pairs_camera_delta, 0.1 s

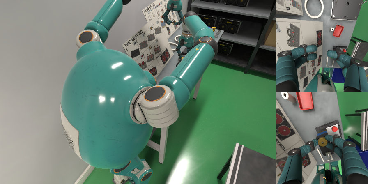R 269 -203 1098, 2 71 70, 67 51 -54, 17, tips 0 -18 145, 12 17 146, -12 17 146. L 213 -414 1133, 3 72 69, 85 35 -39, 22, tips 0 20 129, 12 -19 130, -12 -19 130. Base. Camera 1619, -4 -71 -70

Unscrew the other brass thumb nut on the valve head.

R: position x=-1 y=+1 z=-1 rotation rx=-0.5 ry=-19.9 rz=-19.9 grip=-16 thumb thumb_x=+0 thumb_y=+13 thumb_z=-5 index index_x=+0 index_y=-10 index_z=-3 middle middle_x=+0 middle_y=-8 middle_z=-3 | L: position x=+0 y=+0 z=+0 grip=+1 thumb thumb_x=+0 thumb_y=+0 thumb_z=+0 index index_x=+0 index_y=+0 index_z=+0 middle middle_x=+0 middle_y=+0 middle_z=+0 | base forward=+0 left=+0 turn_left=+0.0
